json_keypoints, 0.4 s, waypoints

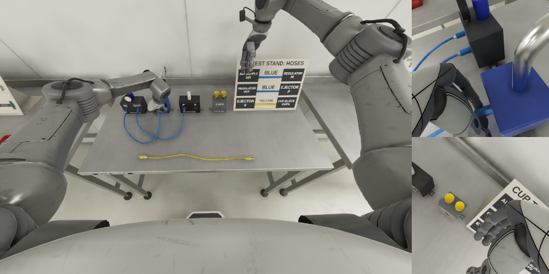R 726 -201 1166, -52 -2 -86, 86 4 -52, 43, tips 14 21 134, 25 80 135, 7 80 135, -11 81 131. L 759 266 878, 29 -21 -93, 8 -97 24, 3, tips 17 -37 122, 19 -64 122, 7 -48 68, -11 -47 60. Base. Camera 130 -1 1505, 56 -1 -83, -2 -100 0
{"right": {"points": [787.4, -198.8, 1268.4, 698.7, -202.3, 1181.7, 752.4, -199.7, 1149.4], "thumb": [13.8, 21.2, 134.0], "index": [25.3, 79.8, 135.3], "middle": [6.7, 80.2, 134.9], "ring": [-11.2, 80.5, 131.0]}, "left": {"points": [724.2, 291.1, 989.9, 759.5, 254.6, 880.6, 757.7, 277.0, 875.0], "thumb": [17.5, -36.8, 121.7], "index": [19.0, -63.8, 121.9], "middle": [6.8, -48.4, 67.7], "ring": [-10.8, -46.9, 60.3]}, "base": [0.0, 0.0, 0.000]}

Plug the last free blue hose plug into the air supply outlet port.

{"right": {"points": [787.5, -198.7, 1268.3, 698.8, -202.2, 1181.7, 752.4, -199.7, 1149.4], "thumb": [13.4, 20.9, 133.9], "index": [25.3, 79.3, 135.4], "middle": [6.8, 79.5, 135.0], "ring": [-11.1, 80.0, 131.3]}, "left": {"points": [723.8, 290.8, 989.4, 759.6, 248.4, 881.5, 756.9, 282.6, 873.0], "thumb": [16.4, -28.0, 121.2], "index": [17.8, -73.8, 122.6], "middle": [6.8, -47.4, 73.7], "ring": [-10.8, -43.9, 66.3]}, "base": [0.2, 0.0, 0.000]}
